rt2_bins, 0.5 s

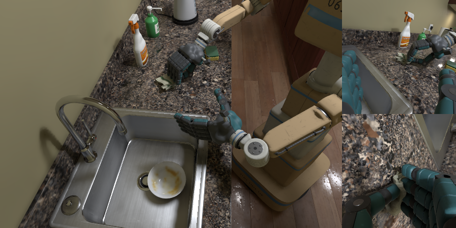R 506 -450 912, 73 -4 -68, 67 -11 73, 1, tips 0 -11 177, 43 15 183, 14 15 183, -14 15 183, -43 15 183. L 594 -167 990, 0 -99 -11, -97 -2 23, 156, tips 0 97 180, 43 -93 183, 14 -93 183, -14 -93 183, -43 -93 183. Camera 974 258 1650, -32 -56 -77, -81 58 -8

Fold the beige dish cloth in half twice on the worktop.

0 125 128 133 128 128 128 214 128 109 132 128 139 129 128 140 129 128 140 129 128 139 129 128 128 128 128 128 128 0 128 128 128 128 128 128 128 128 128 128 128 128 128 128 128
